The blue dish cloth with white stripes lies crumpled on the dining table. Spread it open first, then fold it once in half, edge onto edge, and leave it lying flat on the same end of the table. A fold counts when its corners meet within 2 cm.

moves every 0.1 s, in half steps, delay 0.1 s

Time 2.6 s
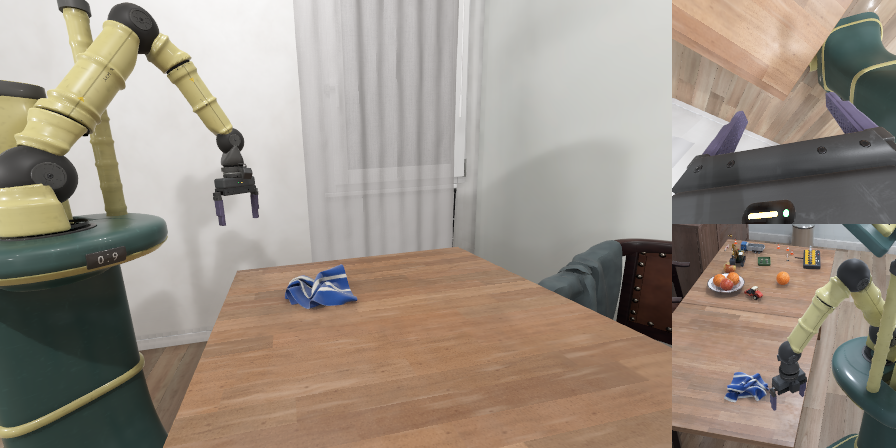C511 R427539475501600503442503418110e389420443

hold
R510498493
R526494485500498500500
R539492476500496500500
R546492471500494500500
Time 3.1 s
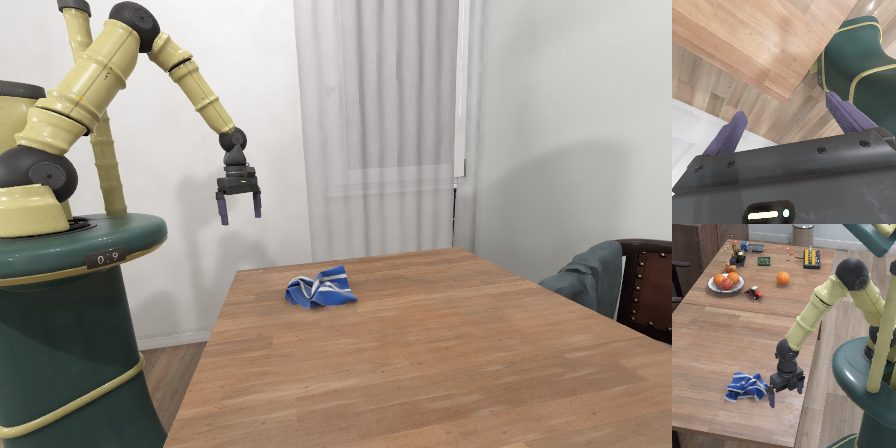C511 R429538473501600503443503418110e390420442

R549492469500494500500
R554490466500494500500
R558490465500494500500
R559490462500492500500
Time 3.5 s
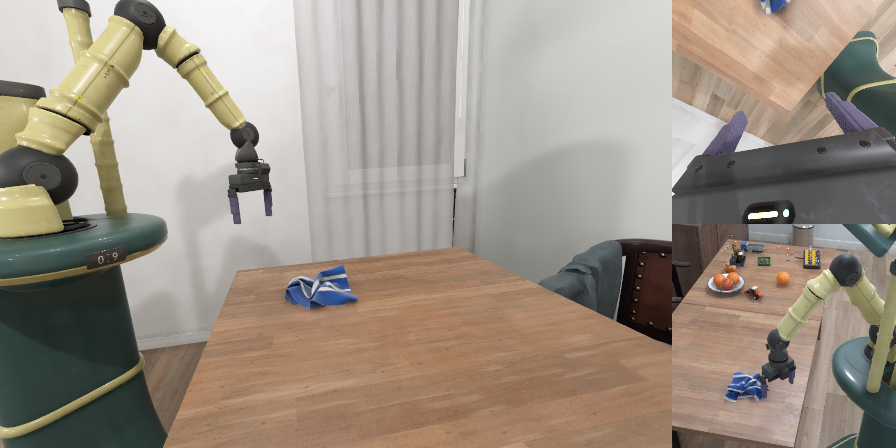C511 R442536465501600503447503415110e396420438

R559490462500492500500
R560490464500494500500
R560490464499494498500
R557490463499494498500
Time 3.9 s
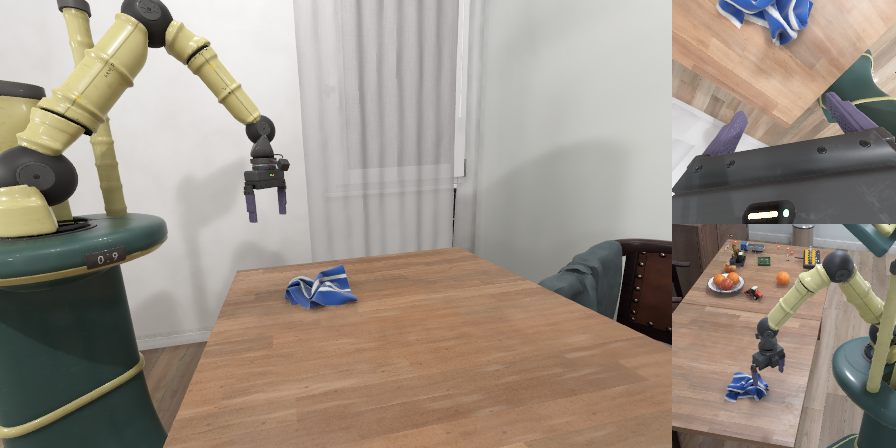C511 R455534457500600503452503412110e403421433

R552490467500494500500
R550490471500494500500
R547490473500494500500
R541492475500496500500
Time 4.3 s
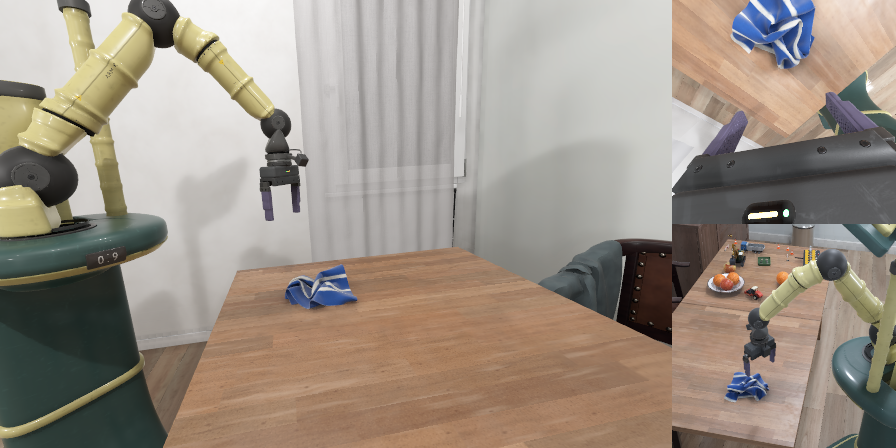C511 R466532449500600503456503410110e409422429

R528496481
hold
hold
hold
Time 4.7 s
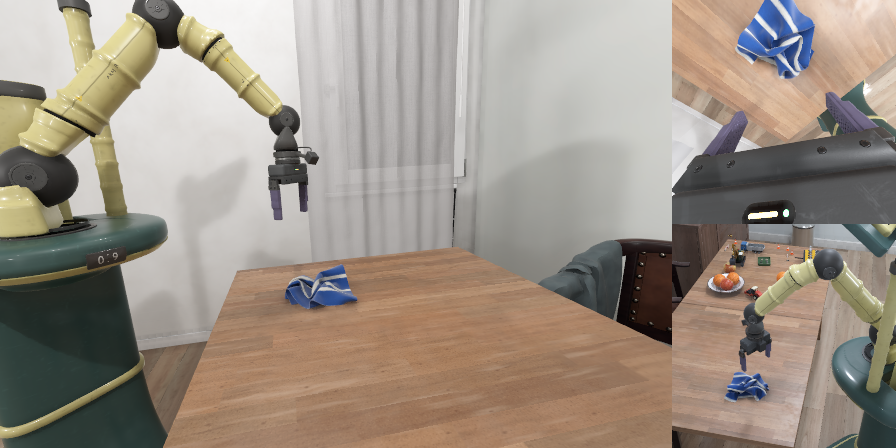C511 R471531446500600503457503410110e412424426

R500498500
hold
R500498500
R500498500
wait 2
R512500492500490500495
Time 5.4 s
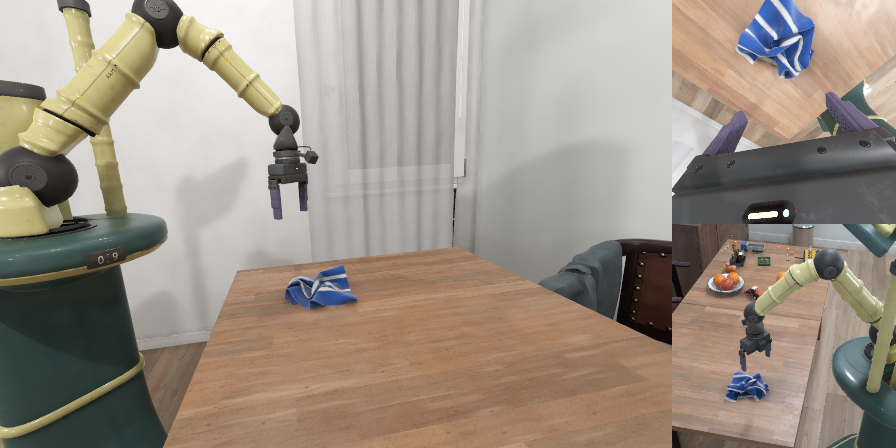C511 R471531446500600503457503410110e412424426

R524502486500480500490
R531504481500476500500
R531504481500474500493
R530508480500472500500
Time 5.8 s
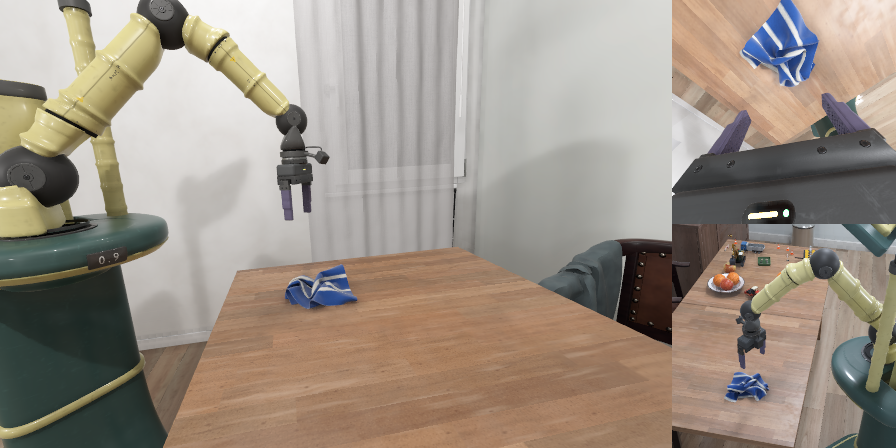C511 R476532443500600503468503405100e416425424

R533510480500470500493
R537516480500468500500
R537520480502468499492
R535522481501466497500
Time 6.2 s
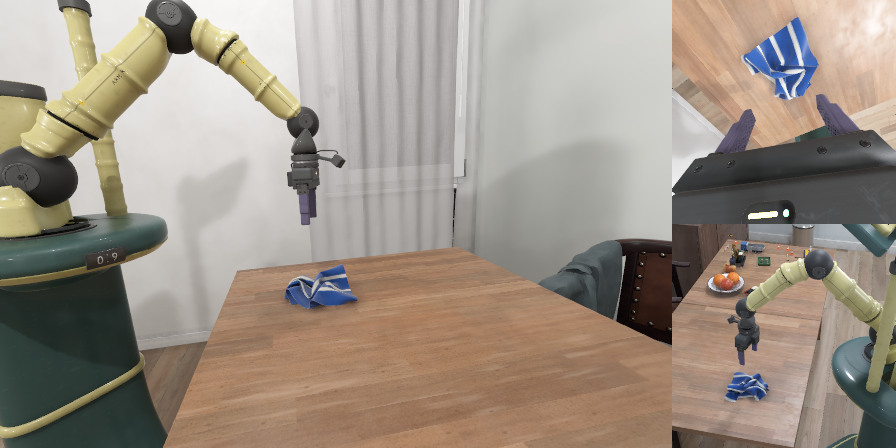C511 R482534439499600503490503401086e422429420

R534524482499464498492
R537528480500464500500
R538532474500466500492
R534532475500466500500
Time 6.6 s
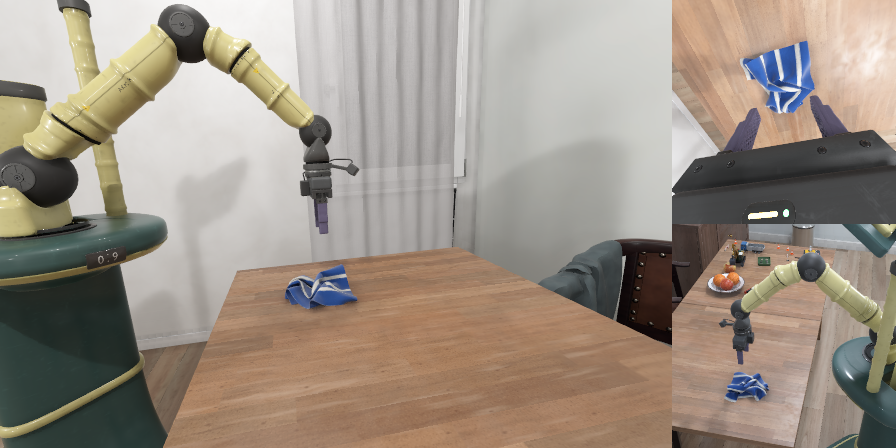C511 R490540435499600503517503402070e429435416

R531534481500464500492
R529536483500464500500
R528538484500464500494
R524536486502466499500
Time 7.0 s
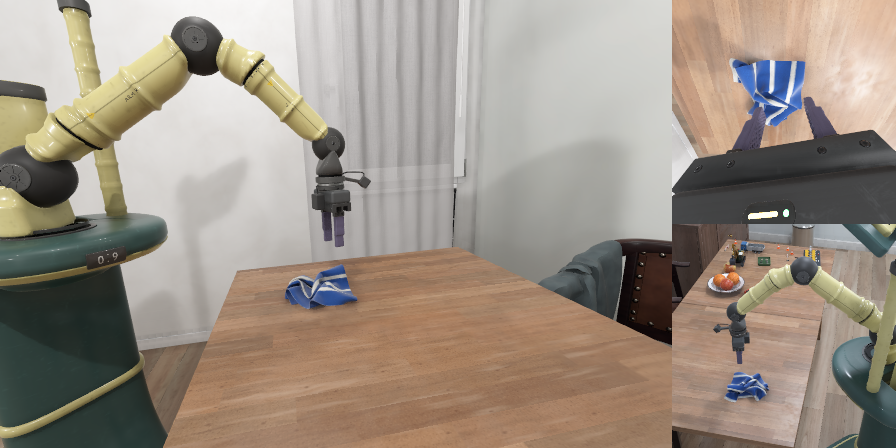C511 R496547430498600502543503410054e436442412

R521538488501468497497
R521544488499468498500
R519550492500468500497
R516554492500472500500
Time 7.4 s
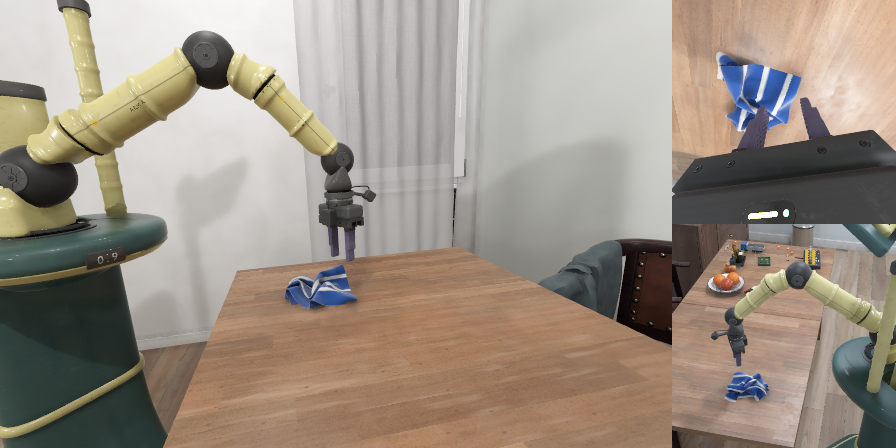C511 R501558427498600501567503426042e442450408

R510552493500474500500
R508548494500476500500
R508544494500480500500
R505526497502488499500
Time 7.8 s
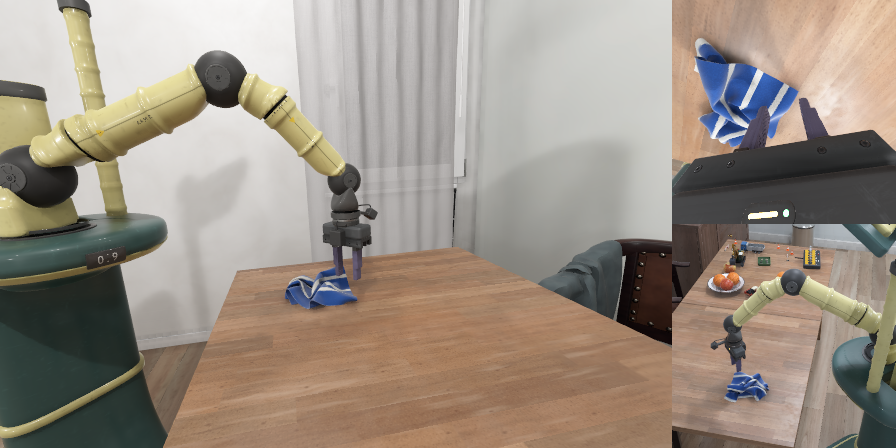C511 R504569425497600501580503440042e447459406

R500508500501496497503
R498498501499500498500
hold
R500500500500500500495
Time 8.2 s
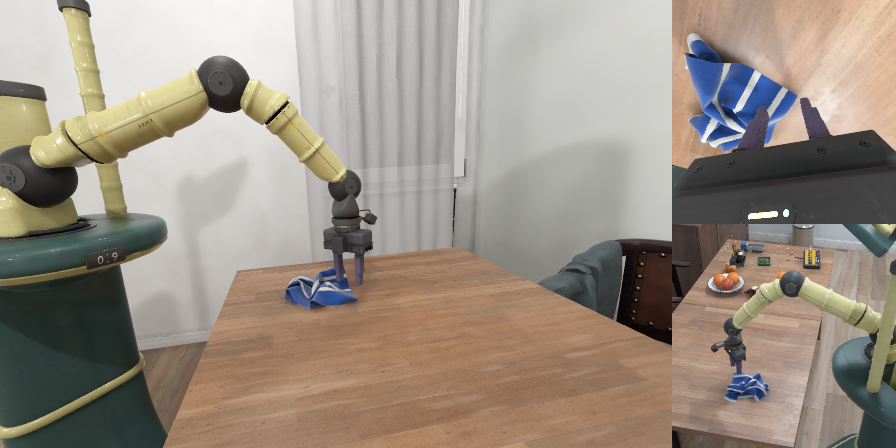C511 R504571425498600501582502442045e449461405

hold
hold
hold
R498502501
R497506502
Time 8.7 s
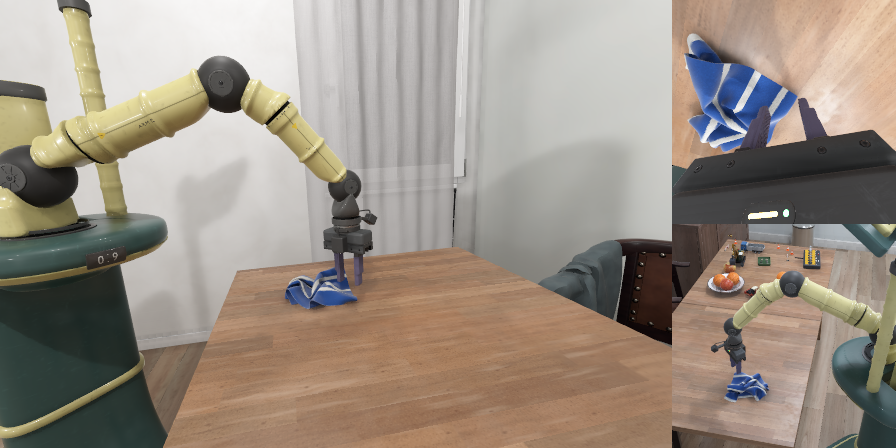C511 R504571425498600501582502443040e449461405

R497508502
R497510502
R495510503
R495510503
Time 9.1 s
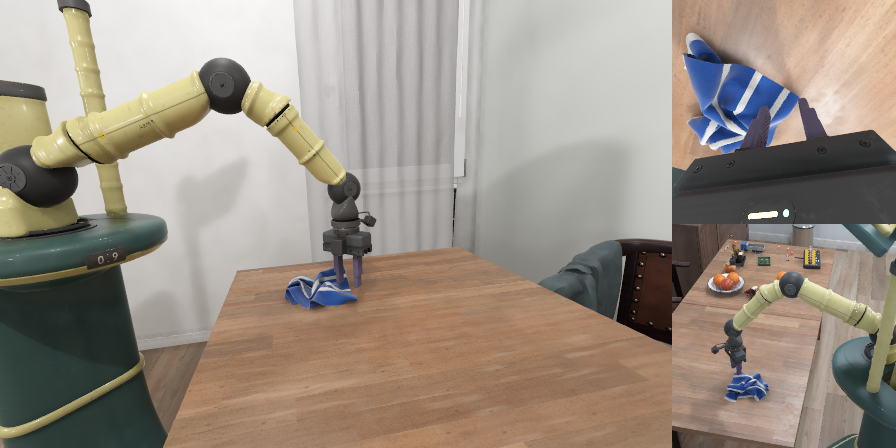C511 R503573426498600501582502442040e449462406

R495508503
R497510502
R497510502
R497510502
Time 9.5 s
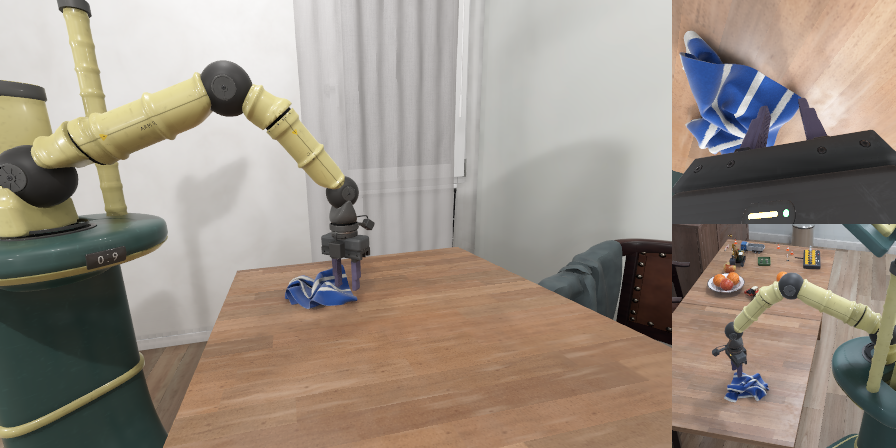C511 R502575427498600501582502443040e449463407

R498510501
R498510501
R498510501
R498510501
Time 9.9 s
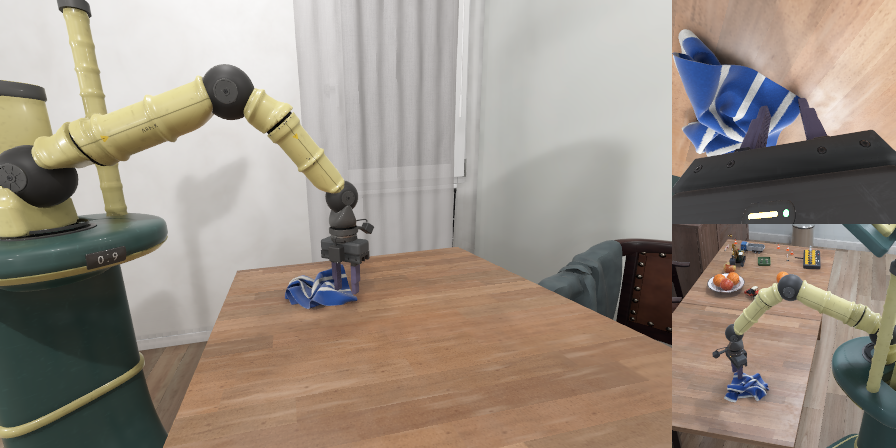C511 R502578427498600501582502442040e450465407

R498510501
R500510500
R500510500
R499510498
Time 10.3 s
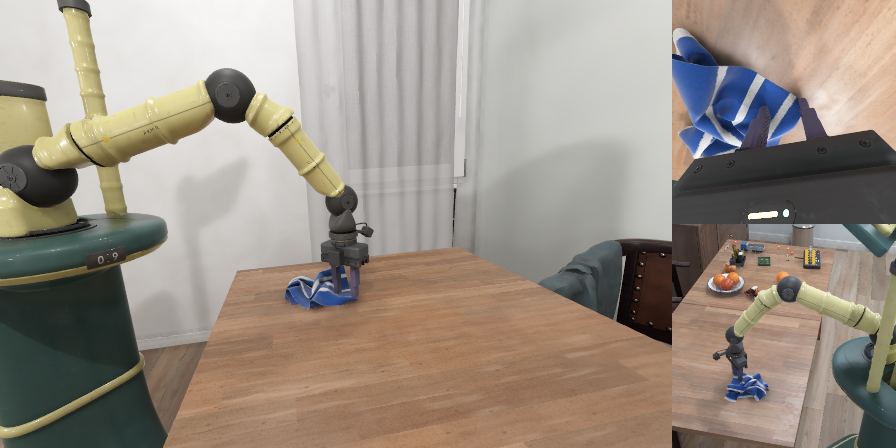C511 R502580427498600501582502442040e450466407

R499510498
R500512500
R500512500
R500500500
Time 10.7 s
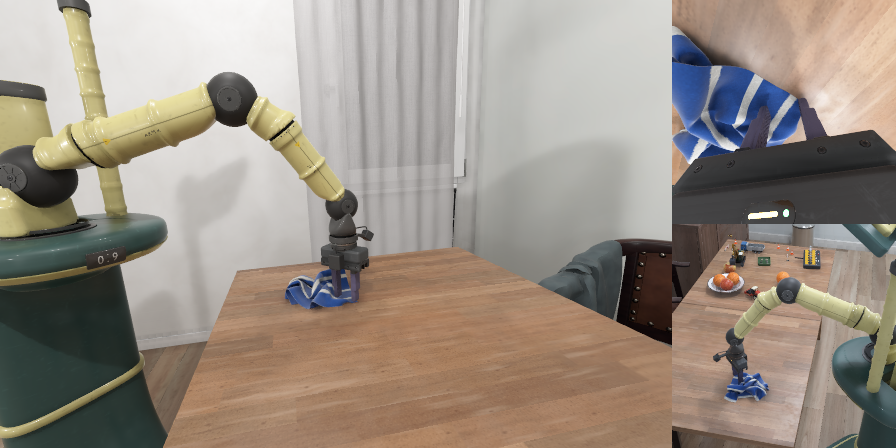C511 R502582427498600501582502442040e451468407

hold
hold
hold
hold
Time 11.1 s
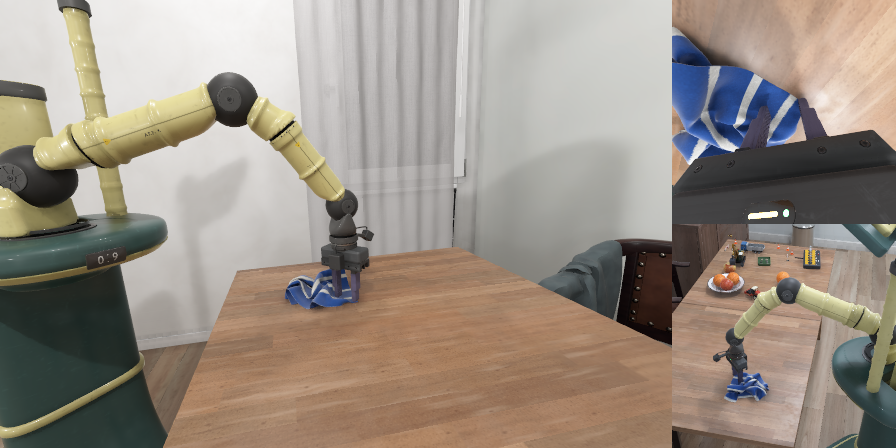C511 R502582427498600501582502442040e451468408

hold
hold
hold
hold
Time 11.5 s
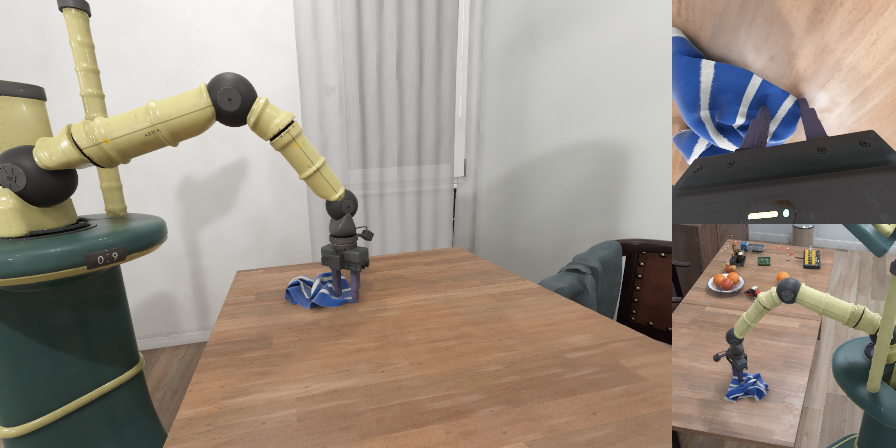C511 R502582427498600501582502442040e451468407

hold
R498502501
R498504501500500500494
hold
hold
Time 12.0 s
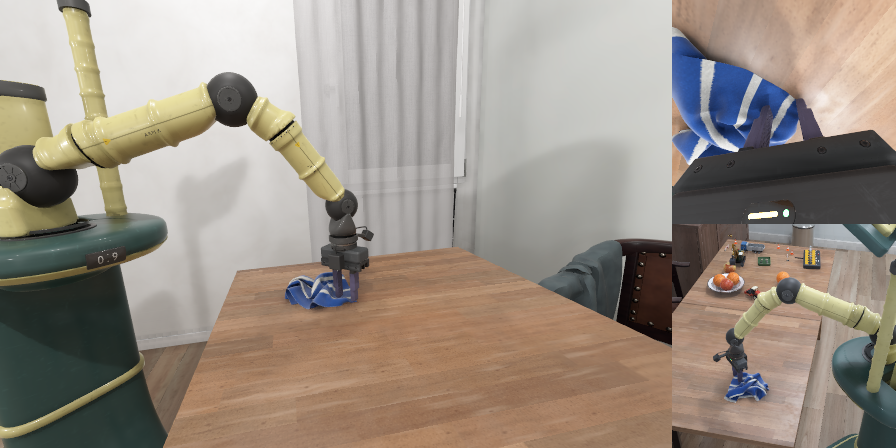C511 R502582427498600501582502442034e451468408

R498506501
R498506501501500502495
hold
R497506499501500502495
hold
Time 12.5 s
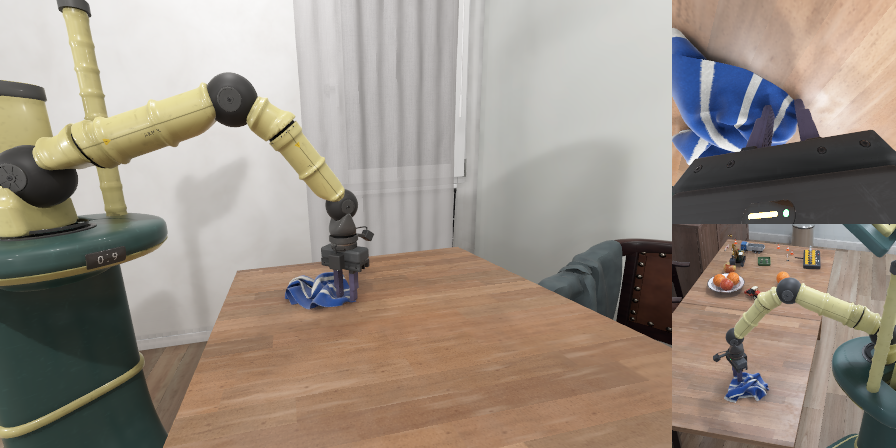C511 R502582427498600501582502442029e451468408

R497506499499500503495
hold
R498506501500500500494
hold
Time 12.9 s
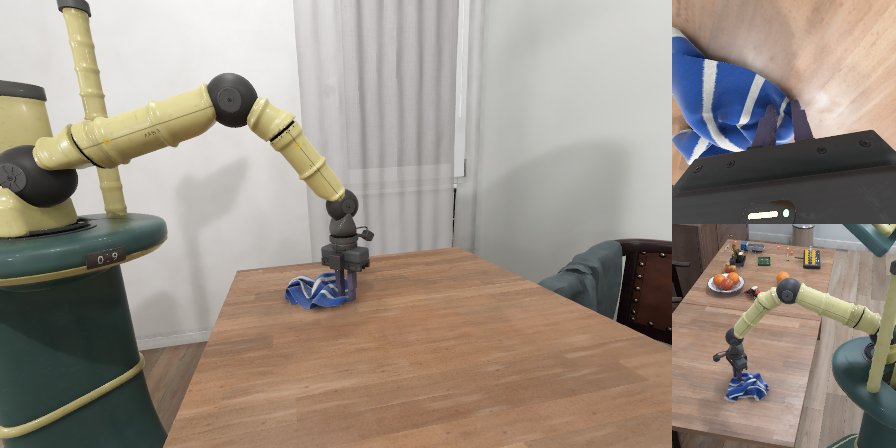C511 R502582427498600501582502442020e451468408

R497504502501500502495
hold
R497506499501500502497
hold
